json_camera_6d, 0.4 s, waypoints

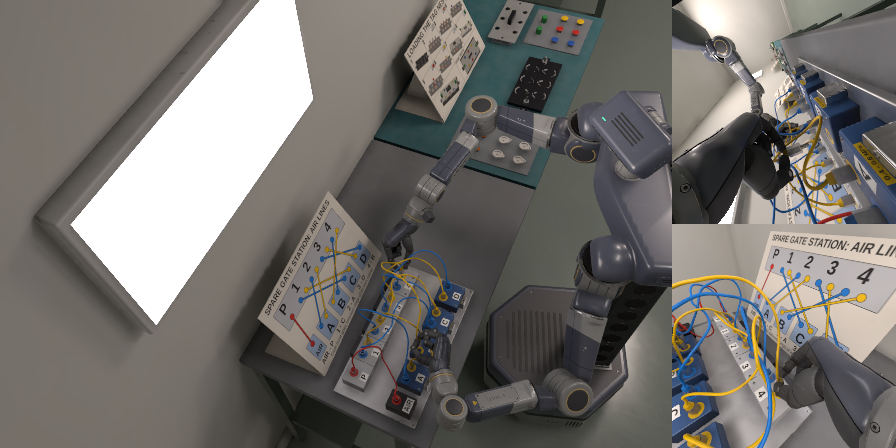R 185 120 1741, 18 91 36, -98 18 2, 0, tips 15 35 124, 16 57 125, 7 44 65, -10 42 58, -22 41 53. L 211 296 1603, -68 -38 62, -65 70 -28, 0, tips 17 -36 107, 19 -55 108, 7 -45 62, -10 -43 56, -22 -42 51. Base. Camera 1633, -11 -55 -83
{"right": {"position": [0.185, 0.120, 1.741], "rotation": [0.048, 0.361, -0.931, -0.983, 0.182, 0.020], "gripper": 0.000, "thumb": [0.015, 0.035, 0.124], "index": [0.016, 0.057, 0.125], "middle": [0.007, 0.044, 0.065], "ring": [-0.010, 0.042, 0.058], "little": [-0.022, 0.041, 0.053]}, "left": {"position": [0.211, 0.296, 1.603], "rotation": [0.329, 0.600, 0.729, -0.654, 0.702, -0.282], "gripper": 0.000, "thumb": [0.017, -0.036, 0.107], "index": [0.019, -0.055, 0.108], "middle": [0.007, -0.045, 0.062], "ring": [-0.010, -0.043, 0.056], "little": [-0.022, -0.042, 0.051]}, "base": [0.000, 0.000, 0.000]}

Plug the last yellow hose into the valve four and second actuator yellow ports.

{"right": {"position": [0.186, 0.126, 1.748], "rotation": [0.056, 0.362, -0.930, -0.984, 0.176, 0.009], "gripper": 0.000, "thumb": [0.016, 0.041, 0.122], "index": [0.017, 0.051, 0.123], "middle": [0.006, 0.045, 0.065], "ring": [-0.010, 0.043, 0.058], "little": [-0.021, 0.041, 0.053]}, "left": {"position": [0.213, 0.309, 1.624], "rotation": [0.329, 0.601, 0.728, -0.654, 0.702, -0.283], "gripper": 0.000, "thumb": [0.019, -0.044, 0.102], "index": [0.020, -0.048, 0.104], "middle": [0.007, -0.045, 0.063], "ring": [-0.010, -0.043, 0.056], "little": [-0.022, -0.042, 0.051]}, "base": [0.000, 0.000, 0.000]}
